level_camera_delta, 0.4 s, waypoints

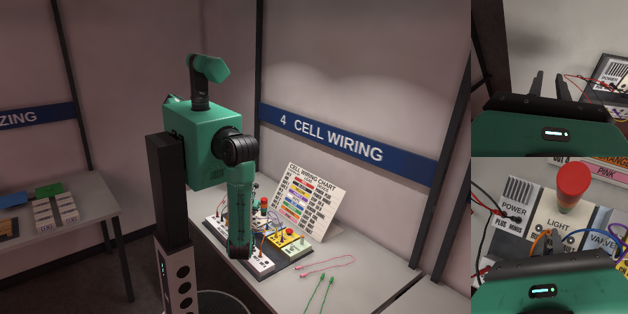R 86 1002 1458, 22 86 45, 90 0 -44, 12. L -65 897 1820, 0 100 0, 55 0 -83, 27. Base. Camera 1089, 0 42 91, 100 1 0

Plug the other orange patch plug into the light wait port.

R504501493500500500488 B500500500
